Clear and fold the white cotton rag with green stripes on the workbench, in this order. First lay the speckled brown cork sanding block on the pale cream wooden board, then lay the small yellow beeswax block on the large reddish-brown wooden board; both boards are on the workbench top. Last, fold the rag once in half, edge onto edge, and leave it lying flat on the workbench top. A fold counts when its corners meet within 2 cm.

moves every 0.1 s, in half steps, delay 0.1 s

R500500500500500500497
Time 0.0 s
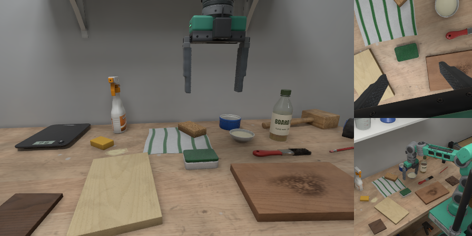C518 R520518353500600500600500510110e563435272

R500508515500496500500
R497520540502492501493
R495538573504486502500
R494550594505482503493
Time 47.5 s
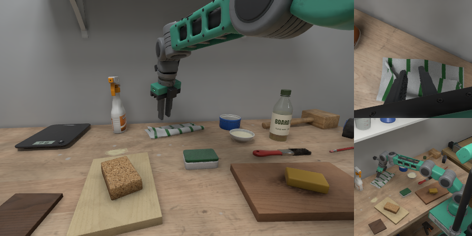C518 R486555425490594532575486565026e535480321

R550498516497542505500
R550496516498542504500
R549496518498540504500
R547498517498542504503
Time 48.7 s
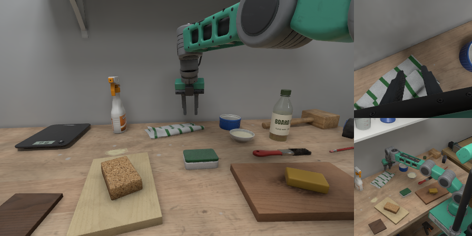C518 R514554434507594532599497488036e539484326

R534496512503530503500
R522500506501518503500
R510500502502510501500
R504500500
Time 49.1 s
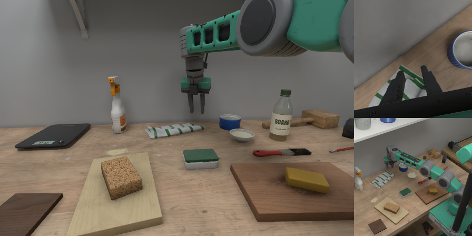C518 R521554436511594532595500468036e540487328

hold
hold
R491518496500504500506
R484534492500508500504
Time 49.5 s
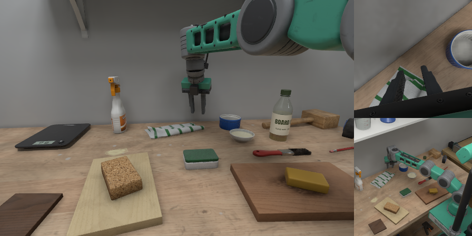C518 R521554436511594533594500466036e540487327

R478552490498510499500e480540504
R482552492500510500500e482538505
R489546495
R495532497
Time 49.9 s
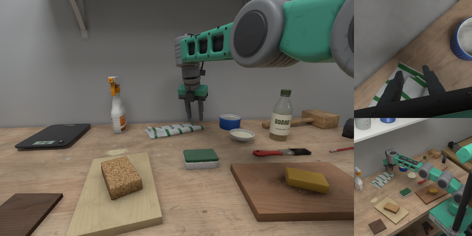C518 R518562435513594531592500461040e537492328

R497520501
R499514502
R499510502
hold
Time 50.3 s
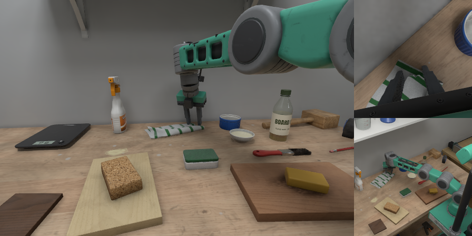C518 R517567435514594532592500460040e537494328

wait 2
R500500500500500500497
R500500500500500500496
R500500500500500500508
R500500500500500500497
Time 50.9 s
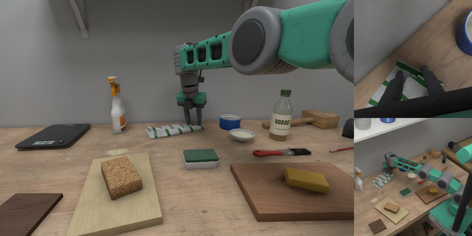C518 R517567435513594532592500460037e537494328

hold
hold
hold
R500500500500500500497
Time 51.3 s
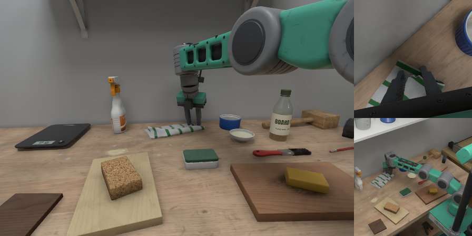C518 R517567435513594532592500460034e537494328

hold
R500500500500500500497
hold
R502500501500500500497
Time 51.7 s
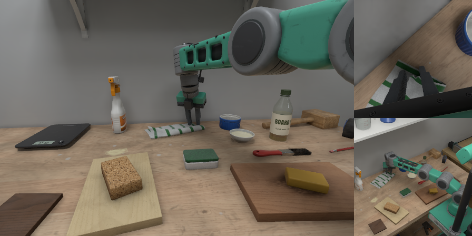C518 R517567435513594532592500460028e537494328

hold
R500500500500500500497
hold
R500500500500500500497
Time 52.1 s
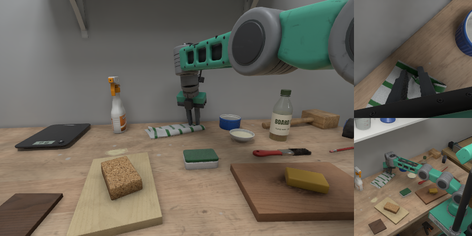C518 R517567435513594532592500460022e537495328

hold
R500500500500500500497
hold
R501500498500500500497
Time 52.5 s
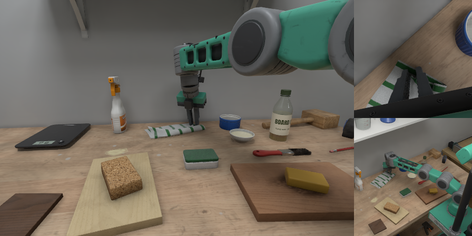C518 R517567435513594532592500460016e537495328

hold
R500498500500500500497
R499498502
R500500500500500500497
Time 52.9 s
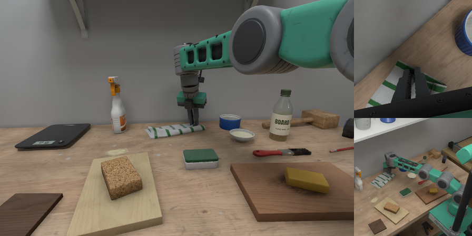C518 R517567435514594532592500460010e537494328

hold
R500500500500500500497
hold
hold
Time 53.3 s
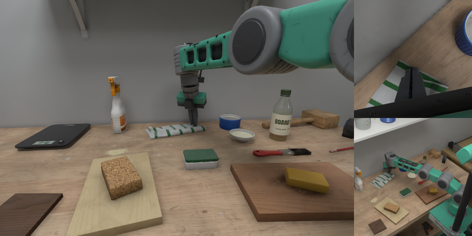C518 R517567435514594532592500460002e537494328

hold
hold
R501490503499498506507
R498478508502494514500
R495470520503492521500
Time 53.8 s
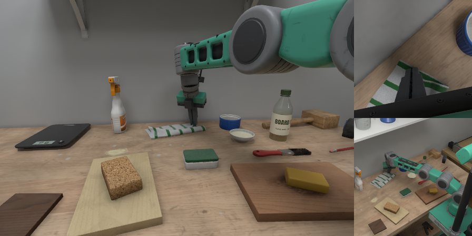C518 R517567435512594532592502461002e537494328

R491478529504490524500
R488496536504490524500
R488508534504490524500
R492518523502494519500
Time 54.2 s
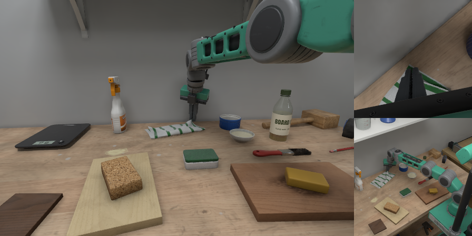C518 R516563440497594535593516467002e544490328

R496518514503496512500
R498512504502498505500
hold
hold
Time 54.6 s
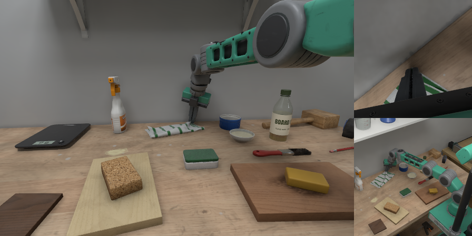C518 R515566443489593536592523469002e548492330

hold
R499500506
R499500511500500500515
R500500509500500500512
hold
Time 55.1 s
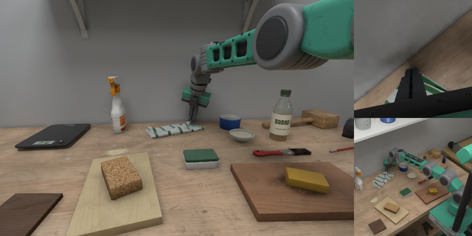C518 R515566444489593536592523469002e548493330

hold
hold
hold
R500496500
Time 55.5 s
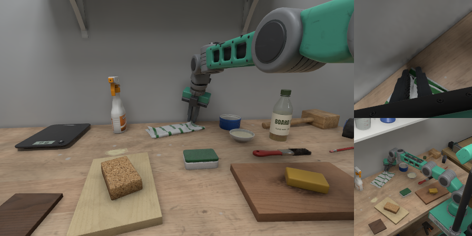C518 R515566444489593536592523469014e548494331

R499476497
R499454493500498500500
R488444488501492498500
R477452483500482496504
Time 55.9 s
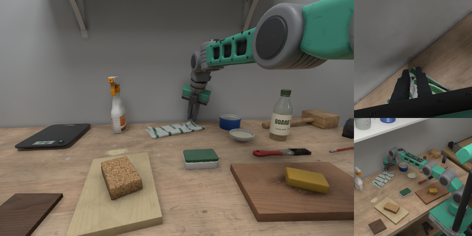C518 R515562444489593536593523470014e548491330

R462470478501470494500
R454484476501462494507
R448492474502460492500
R446498475502458492504
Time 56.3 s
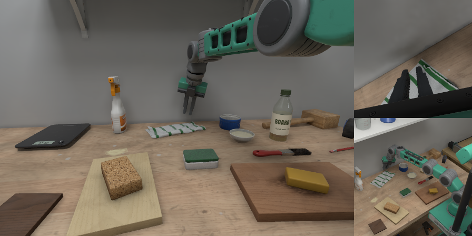C518 R509555440486593535597520486021e547487328

R446498475503458493500
R450498475503458495500
R448498474504458495500
R447498476504458495505
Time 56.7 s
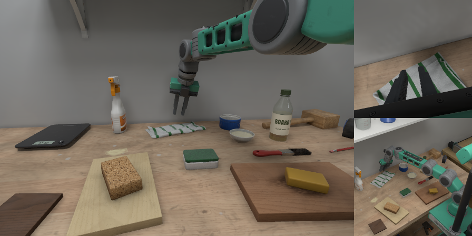C518 R499555435482593532598515513025e545486327

R447498476504458495500
R447498476504458495503
R446500475506460496500
R443498476508460497503
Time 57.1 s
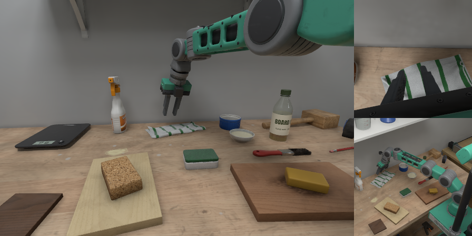C518 R488554431477593529591510540033e542487327

R445494477508458497500
R447496477508458497503
R447496477508460497500
R448496474508462497500
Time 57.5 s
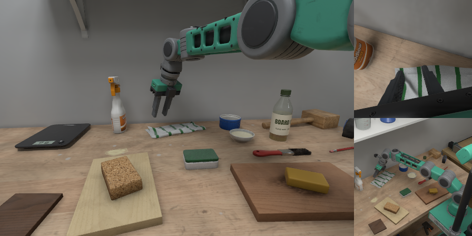C518 R478554427472592527577505563039e540489326

R456496480508468497500
R467498485505474498500
R484500492503486499500
R495500497500494500504
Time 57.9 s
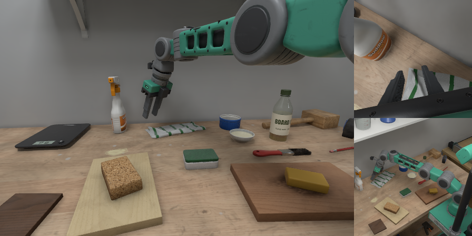C518 R469553423468591525562500579039e537491326

hold
hold
hold
R500500500500500500497
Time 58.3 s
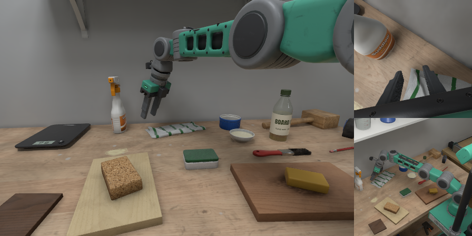C518 R468553423467591524559500580043e537492327

Re501510498
hold
hold
hold
R500500500500500500497
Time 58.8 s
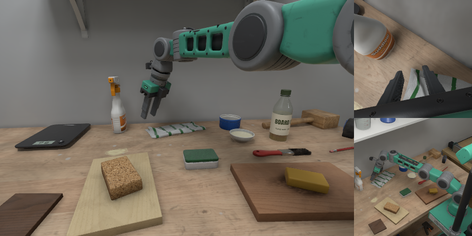C518 R468553423467591524559500580040e537493327

hold
R500500500500500500497
hold
R500498500500500500497
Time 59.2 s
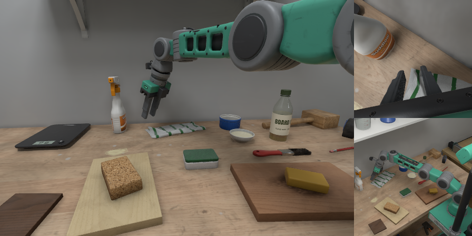C518 R468553423467591524559500580034e537493327

hold
R500500500500500500497
hold
R503500499500500500497
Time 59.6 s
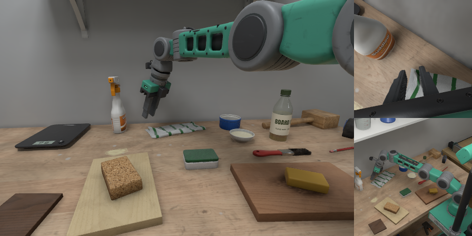C518 R468553423467591524559500580028e537493327

hold
R500498500500500500497
R500502500
R500502500500500500497
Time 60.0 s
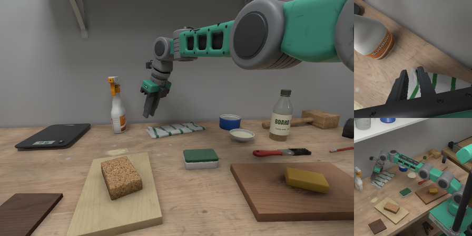C518 R468553422467591524559500580022e537492327

hold
R500498500502500501497
R500502500500500500500
R500500500500500500497
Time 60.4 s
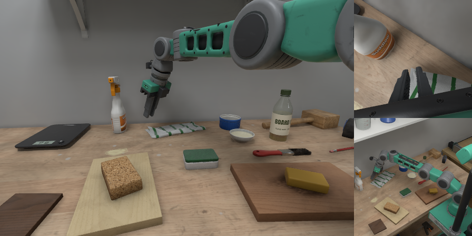C518 R468553423467591524559500580016e537492327

hold
R500500500500500500497
hold
R500500500500500500497
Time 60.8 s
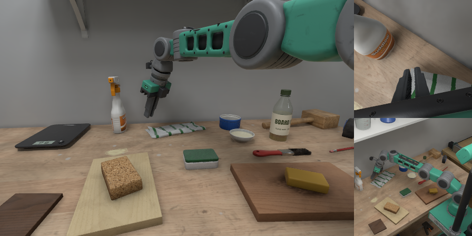C518 R468553423467591524559500580009e537492327

R500500500
R500500500500500500497
hold
R503504499
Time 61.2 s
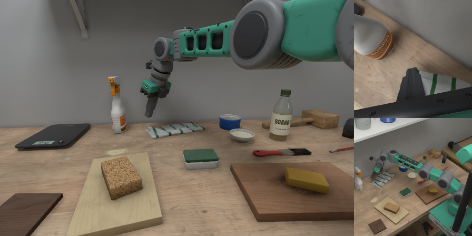C518 R468553423467591524559500580000e537492327

R515518492
R525536483501500503500
R526548481
R517550486
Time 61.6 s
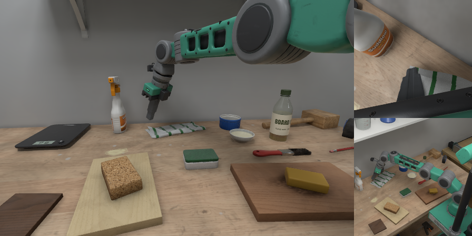C518 R470557421467591524559500581000e538489325

R502542496
R488530501
R481520502502500501500
R479516503
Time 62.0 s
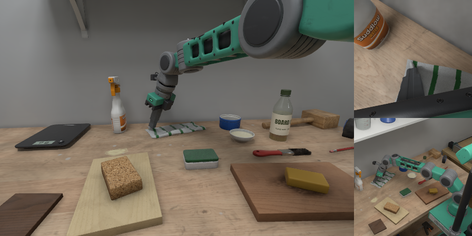C518 R472564420466591525559500581000e539489323

R477508507
R475502511
R473504510
R476504509
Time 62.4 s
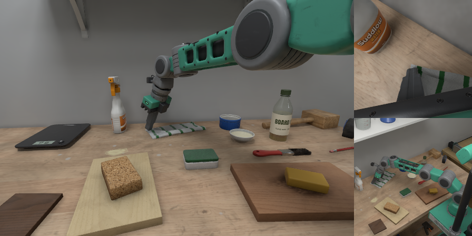C518 R468567421466591525559500581000e537493325

R484504506
R494498504
R501478498
R508454497
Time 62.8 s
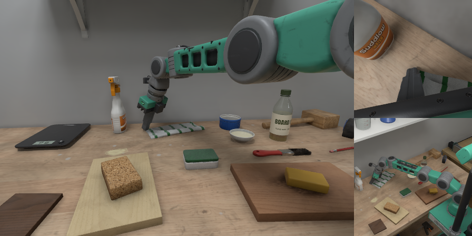C518 R464567422466591525559500581000e535498326

R521432497500500496500
R540428499500502491500
R562430504499502484500
R579432510500502480500
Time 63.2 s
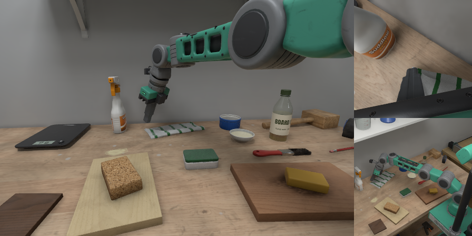C518 R468557422468591526560498580000e536491325

R589436513499504478500
R592438512499504478500
R576448507498502479500
R555462506499502484500
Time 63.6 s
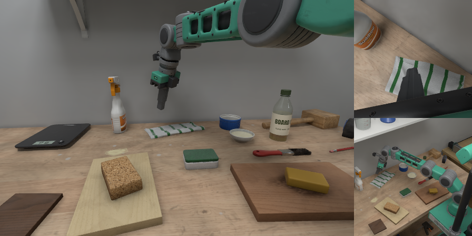C518 R483544424480595526560491579000e539483323

R530478503
hold
hold
R500502500501500498500
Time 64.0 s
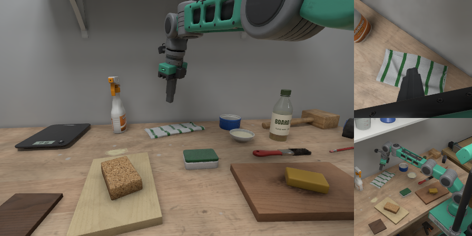C518 R491539424487596526560487579000e540481323

hold
hold
hold
R506504505500510500514
